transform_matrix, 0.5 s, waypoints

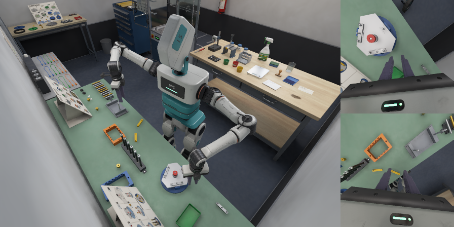R 354 -294 1110, 0 0 -100, -83 -56 0, 43. L 467 419 960, 0 -1 -100, -75 66 -1, 27. Base. Camera 874 599 1935, -54 -45 -71, -64 76 0
right matrix: 0.561 -0.827 -0.004 0.354 -0.827 -0.561 0.001 -0.294 -0.003 0.003 -1.000 1.110; gripper: 0.043
left matrix: -0.658 -0.753 0.002 0.467 -0.753 0.658 -0.007 0.419 0.004 -0.006 -1.000 0.960; gripper: 0.027
base: 0.000 0.000 0.000

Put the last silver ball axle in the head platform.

right matrix: 0.561 -0.828 -0.004 0.354 -0.828 -0.561 0.000 -0.294 -0.003 0.004 -1.000 1.110
left matrix: -0.147 -0.989 0.006 0.437 -0.989 0.147 0.002 0.611 -0.003 -0.006 -1.000 0.911
